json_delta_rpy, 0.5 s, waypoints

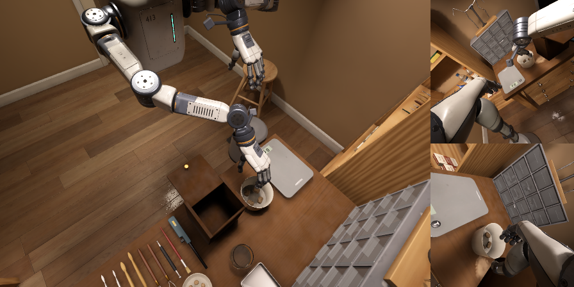R 653 -41 124, 12 -30 -95, 94 34 1, 53, tips 15 13 124, 21 80 126, 4 81 125, -12 81 122, -27 82 109. L 394 129 271, 0 0 -100, -100 0 0, 96, tips 15 12 123, 21 -106 124, 4 -106 125, -13 -107 122, -28 -104 102. Camera 761 -328 755, -37 37 -85, 63 77 6

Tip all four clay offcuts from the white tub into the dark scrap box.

{"right": {"position": {"x": 0.7, "y": -0.7, "z": -32.1}, "rotation": {"roll": -0.2, "pitch": -0.5, "yaw": 0.0}, "thumb": {"thumb_x": 0.1, "thumb_y": -0.1, "thumb_z": 0.0}, "index": {"index_x": 0.0, "index_y": -0.2, "index_z": 0.0}, "middle": {"middle_x": 0.0, "middle_y": 0.7, "middle_z": -0.1}, "ring": {"ring_x": 0.0, "ring_y": -0.2, "ring_z": 0.0}, "little": {"little_x": 0.1, "little_y": 0.0, "little_z": 0.0}}, "left": {"position": {"x": 0.0, "y": 0.3, "z": -0.2}}}
